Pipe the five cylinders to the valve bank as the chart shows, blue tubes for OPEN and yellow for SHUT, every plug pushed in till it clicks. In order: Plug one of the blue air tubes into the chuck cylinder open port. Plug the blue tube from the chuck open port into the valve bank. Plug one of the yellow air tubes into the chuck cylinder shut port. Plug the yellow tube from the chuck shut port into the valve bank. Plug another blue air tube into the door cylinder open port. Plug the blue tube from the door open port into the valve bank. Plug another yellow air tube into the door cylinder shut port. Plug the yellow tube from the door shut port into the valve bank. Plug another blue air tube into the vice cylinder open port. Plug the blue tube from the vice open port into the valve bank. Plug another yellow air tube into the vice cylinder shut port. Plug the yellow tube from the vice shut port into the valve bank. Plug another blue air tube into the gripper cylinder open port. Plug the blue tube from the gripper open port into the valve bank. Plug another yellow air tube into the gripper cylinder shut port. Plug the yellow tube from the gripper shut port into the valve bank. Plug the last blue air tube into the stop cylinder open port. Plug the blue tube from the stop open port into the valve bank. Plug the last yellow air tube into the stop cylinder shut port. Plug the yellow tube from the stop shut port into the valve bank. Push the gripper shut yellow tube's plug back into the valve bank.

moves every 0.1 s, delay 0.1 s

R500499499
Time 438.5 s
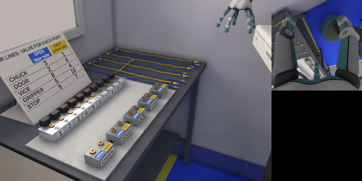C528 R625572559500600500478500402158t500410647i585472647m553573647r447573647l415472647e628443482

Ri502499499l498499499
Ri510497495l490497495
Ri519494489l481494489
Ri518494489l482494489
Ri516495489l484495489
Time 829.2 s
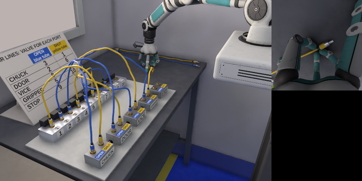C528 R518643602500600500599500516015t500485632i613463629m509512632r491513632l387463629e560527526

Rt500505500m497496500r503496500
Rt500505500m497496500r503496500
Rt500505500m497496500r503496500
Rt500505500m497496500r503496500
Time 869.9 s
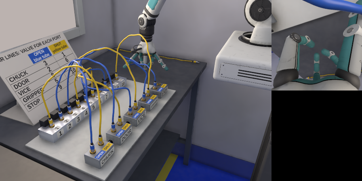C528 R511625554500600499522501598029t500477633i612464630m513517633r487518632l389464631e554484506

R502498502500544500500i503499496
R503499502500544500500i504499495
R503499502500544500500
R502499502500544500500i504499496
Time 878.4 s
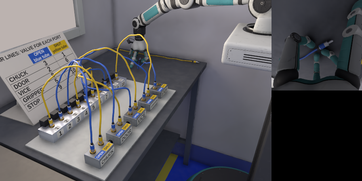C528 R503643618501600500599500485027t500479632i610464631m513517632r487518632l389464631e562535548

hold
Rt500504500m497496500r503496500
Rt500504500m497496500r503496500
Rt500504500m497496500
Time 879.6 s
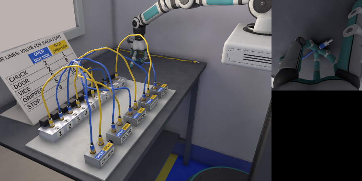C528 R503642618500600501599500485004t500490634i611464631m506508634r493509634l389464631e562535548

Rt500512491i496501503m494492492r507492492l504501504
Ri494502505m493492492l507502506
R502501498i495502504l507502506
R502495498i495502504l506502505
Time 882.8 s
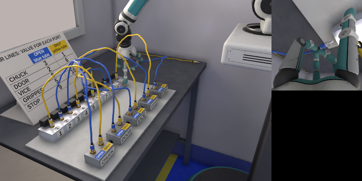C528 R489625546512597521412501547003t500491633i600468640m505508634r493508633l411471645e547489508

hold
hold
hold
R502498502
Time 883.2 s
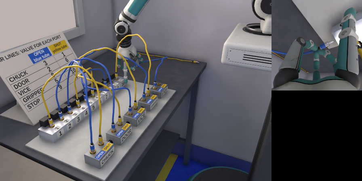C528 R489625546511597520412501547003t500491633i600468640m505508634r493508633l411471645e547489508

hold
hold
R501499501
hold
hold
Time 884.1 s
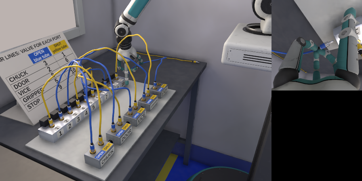C528 R489629547512597522409501542003t500491633i600468640m505508634r493508633l411471645e545491509

R500504496500499501500i503499498l495498498
R498500492i504499497r503497497l496499497
R498496494499500501500l496499497
R498494498498501501500i504499497l497499498
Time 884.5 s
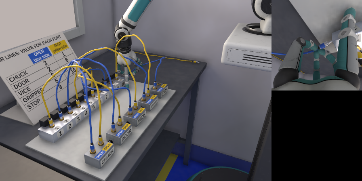C528 R489631545511597523409501541004t500491634i600467640m505508634r493508634l407470643e544493508

R498493498497501502500t500505496i503499498m498495496r504496497
R498491497496501502500t500506496i502499498m497495496l501500501
R497489496495501503500t500506495i500500499r504496496l504501502
R496489494495501503500t500507495i499500501m497494495r505495496l505502503
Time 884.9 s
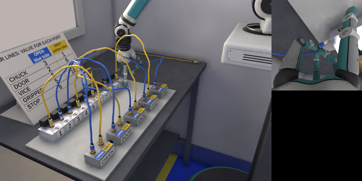C528 R488629544510598519409501542003t500491634i602467639m505508634r493508633l404469642e545491508

R495489493494501503500t500507494i494502503
R495490492494502504500i493502504r505495496l503501502
R495492491494502504500i495502503l502501501
R495494490493501504500i495502503m496495495l502501501
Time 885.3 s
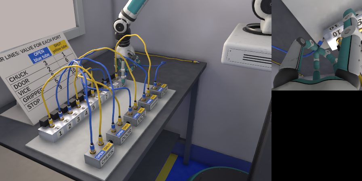C528 R485624541505599511410500544003t500491634i596469642m505507634r493508633l409470644e547488509

R495495489493501504500i495502502
R496496490494501503500i496501502
R497498494496501502500i497501501
R500499498
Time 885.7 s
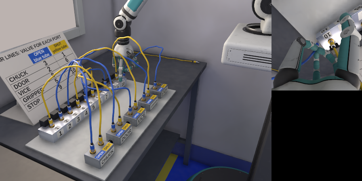C528 R482623536500600501411500545001t500491633i591471644m505504632r493507633l411471645e548486509

hold
hold
hold
R501497501t500510491i503499499m494495494r507493493l497499498
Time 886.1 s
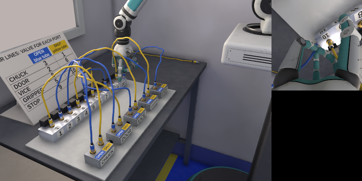C528 R482623535500600500411500546001t500491633i589471645m505504632r493507633l411471645e548486509

R504491505t500515486m491491490r510489488
R508485512t500517485i501499499m491490489r511487487l498500499
R513484522t500516485i499500500l501500500
R517487530t500516485i498501501l502501501
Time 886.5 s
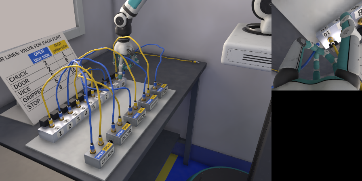C528 R483619538499600500411499546000t500492633i591470644m504502630r493508632l409470644e550484510

R522488540500503499500
R526486546500507499500
R525479545500515500500
R522473539500523500500
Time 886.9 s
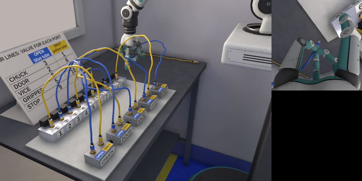C528 R492614555500600500414500550000t500492633i590471645m504502631r493508633l411471645e556481517

R516468529501531500500
R510466518500538499500
R504467507500542499500
R500469501500544500500
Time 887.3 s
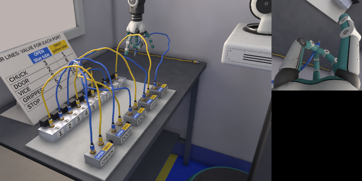C528 R499601568500600500445500584000t500492633i589471645m504502631r493508633l411471645e564475521

R498469498500545500500
R498469497500546500500
R498469496500546500500
R498470496500545500500
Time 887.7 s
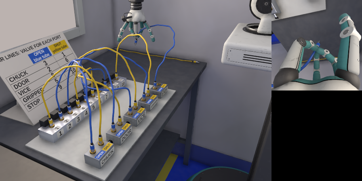C528 R498587568500600500511500599000t500492633i589471645m504502631r494508633l411471645e568469518

R497469496500545500500
R496470495500545499500
R492473488500541499500
R486476479500537499500
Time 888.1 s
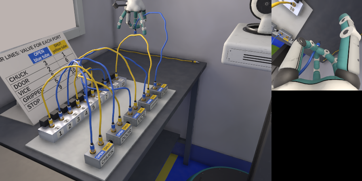C528 R496574566500600500573500569000t500492633i589471645m504503631r494508633l411471645e571465514

R479479468500533498500
R474482460500529498500
R471486454499525498500
R469489452498523498500
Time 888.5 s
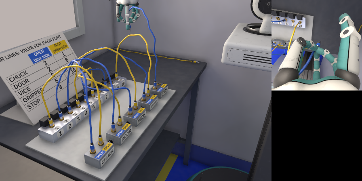C528 R487565553503600500597497524000t500492633i589471645m504503631r494508633l411471645e569463508

R471497452495519501500
R475507455491515505500
R482521464489510509500
R489535474489505510500
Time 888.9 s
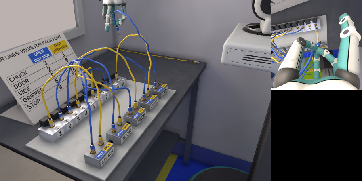C528 R474564531501600492600499495000t500492633i589471645m504503631r494508633l411471645e563466502

R494548485492502508500
R498556494496501505500
R501559499
R502557501
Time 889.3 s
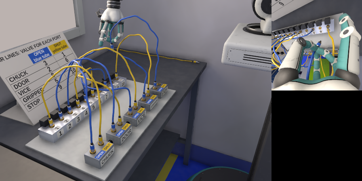C528 R469584522490598481599508489000t500492633i589471645m504503631r494508633l411471645e558471503

R503550501
R503542501
R502532501
R501523501
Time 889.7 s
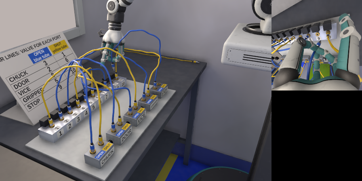C528 R469606522490598481599509489000t500492633i589471645m504503631r494508633l411471645e551481506

R501512501
R502504500
hold
hold
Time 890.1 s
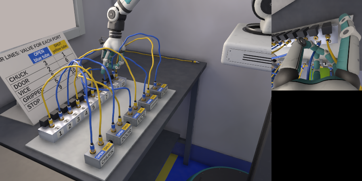C528 R469613522489598481599509489000t500492633i589471645m504503631r494508633l411471645e548485507

hold
R501499501
hold
hold
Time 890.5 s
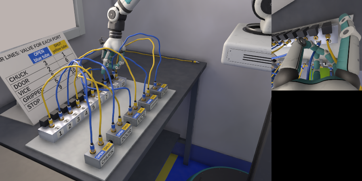C528 R469613522489598481599509489000t500492633i589471645m504503631r494508633l411471645e548485507

hold
hold
hold
hold
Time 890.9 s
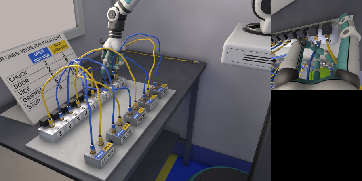C528 R469613522489598481599509489000t500492633i589471645m504503631r494508633l411471645e548485507

R498502497495502504500
R495506495491504508500
R496507496492503508500
R498505496494502506500
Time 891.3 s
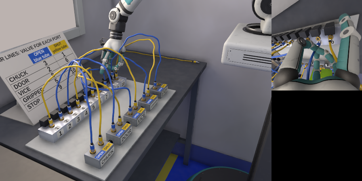C528 R468615521483595475598514486000t500492633i589471645m504503631r494508633l411472645e548486509

R500504496497502504500
R502504497
R502504498
R502504499
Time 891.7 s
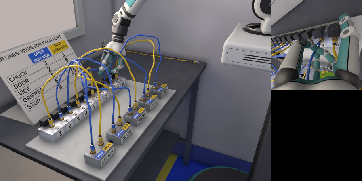C528 R467617519477593471597519483000t500492633i589471645m504503631r494508633l411472645e548487510

R502505500
R502506501
R502505501499500500500
hold
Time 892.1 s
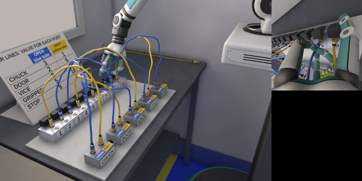C528 R467619519477593470597519482000t500492633i589471645m504503631r494508633l410471645e548488510

hold
hold
R502504500
R502507500
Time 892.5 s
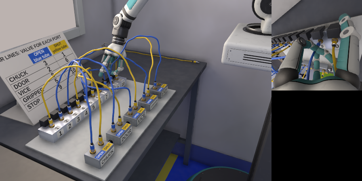C528 R467620519476592470597519482000t500492633i589471645m504503631r494508632l410471645e548488510

R502509500
R502511500
R502512499
R503513499
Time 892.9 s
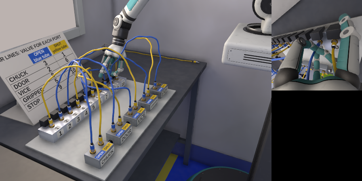C528 R467621519476592470597519482000t500492633i589471645m504503630r494508632l410471645e547490511

hold
hold
R503505499
R502501499
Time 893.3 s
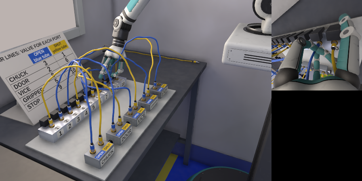C528 R467622519476592470596519482000t500492632i589471645m504502630r494508632l410471645e547491511

R502498499
R502496500
R502497500
hold
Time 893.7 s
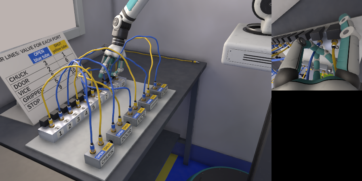C528 R467621519477592470597519482000t500492633i589471645m504502631r494508632l411472645e547489511

R501498500
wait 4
Rt500514487i502499499m493493491r508488489l498499499
R502498500t500505493i511496494m498500496r503495494l490496495
Rt500493499i519494488m505509501r497504499l484494490
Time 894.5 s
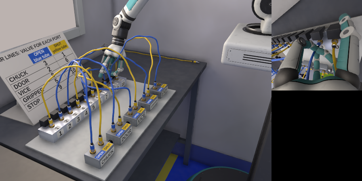C528 R467621519477592470597519482000t500492633i591471645m504503631r494508632l410471644e547489511

Rt500489500i517494488m507512502r495507500l483494489
R501497501t500489500i512496490m506511503r495507501l485495489
Rt500494501i507497494
Rt500499500r499502501
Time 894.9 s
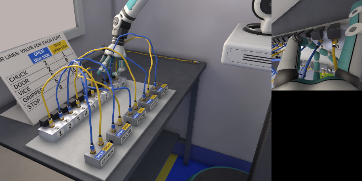C528 R467620519477592470597519482019t500481632i609464632m510513632r490514632l390464632e547489510

Rl498499498
hold
R501497500r500499500
R502491501502499499500
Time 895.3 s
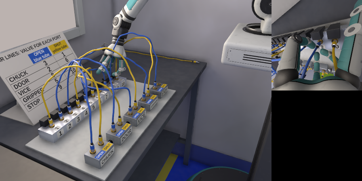C528 R467620519477592470597519482021t500481632i613463629m511515632r489516633l388464630e547489510

R503483503506496496500
R504477506511493491500
R505471509517491487500
R506467512520489485500
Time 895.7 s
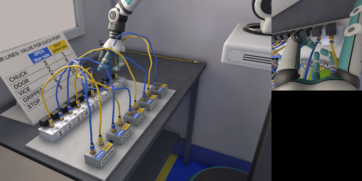C528 R468613521488597480599511492021t500481632i612463629m511515632r489515633l387463629e548485508

R507458515522487481500
R508449518524486477500
R507441518522487483500
R507435516518488491500
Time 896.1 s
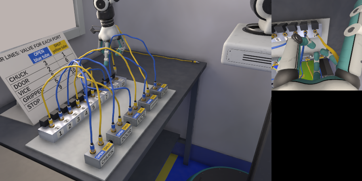C528 R471595528515598513598483510021t500481632i612463629m511515632r489515633l387463629e548482499

R509436514511489500500
R511443513504490508500
R517455520498492510500
R525469528494494507500
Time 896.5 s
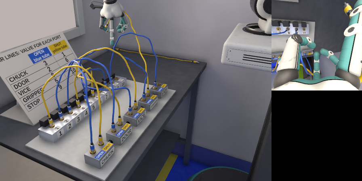C528 R475568535506596528596487524021t500481632i612463629m511515632r489515633l387463629e559467495

R533483537491496504500
R539494542488497501500
R544503539489490500500
R546509532493480500500
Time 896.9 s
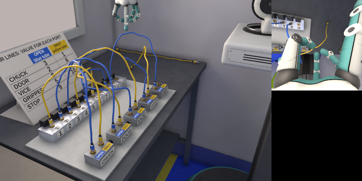C528 R489563551500599514595496532021t500481632i612463629m511515632r489515633l387463629e572459501

R545513522497471500500
R544517514499464500500
R542519510501462500500
R540518509501464501500
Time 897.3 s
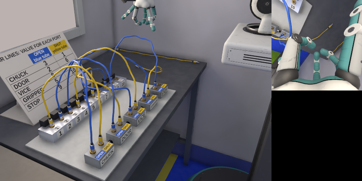C528 R509570560494600508570498572021t500481632i612463629m511515632r489515633l387463629e582454505

R538518509500465501500
R537518510500465500500
R537517510500466500500
R537516509500466501500
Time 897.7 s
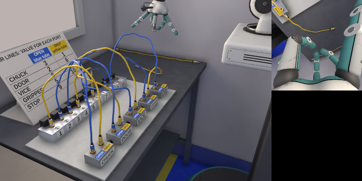C528 R525578564490599504523498597021t500481632i612463629m511515632r489515633l387463629e589452508

R537517508500466501500
R537517509500466501500
R537517509500466501500
R537517509500465500500
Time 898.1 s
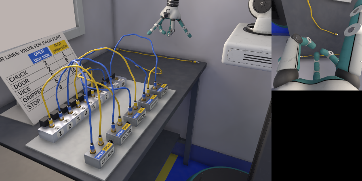C528 R541586568487599497471499596021t500481632i612463629m511515632r489515633l387463629e593452512

R538518509500464500500
R540519510499463500500
R542520510499461500500
R544521510499459500500
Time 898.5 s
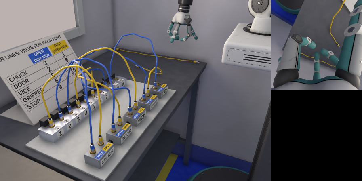C528 R558595573490599490425499566021t500481632i612463629m511515632r489515633l387463629e596455520

R546523511500456500500
R548523512500454500500
R548523512499454499500
R548523511499455499500
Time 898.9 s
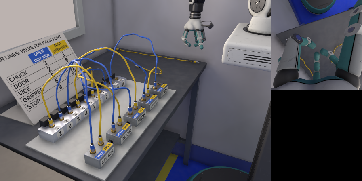C528 R579605578498599484400499504021t500481632i612463629m511515632r489515633l387463629e600460530

R547523510500455499500
R544525510501460499500
R540527509500469499500
R534530508500480498500
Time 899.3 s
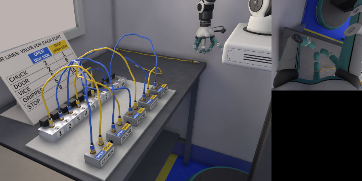C528 R599617583508599485417499445021t500481632i612463629m511515632r489515633l387463629e605466540

R527532507501491499500
R517523504501497499500
R507509501501499499500
hold
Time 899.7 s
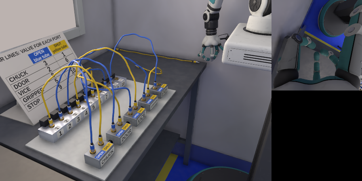C528 R609628586511598486425499434021t500481632i612463629m511515632r489515633l387463629e609475548

R500499498501500500500
hold
hold
hold
hold
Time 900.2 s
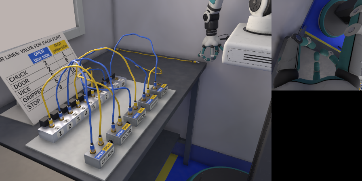C528 R609628586512598487425500434021t500481632i612463629m511515632r489515633l387463629e609475549

hold
R500499498
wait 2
R499512499
R498524500
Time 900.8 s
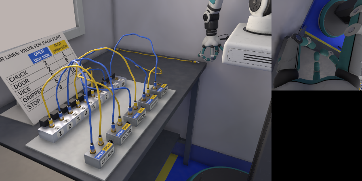C528 R609629585511598487425500434021t500481632i612463629m511515632r489515633l387463629e609475548

R499523500
R499515498
R496508491
R493502485
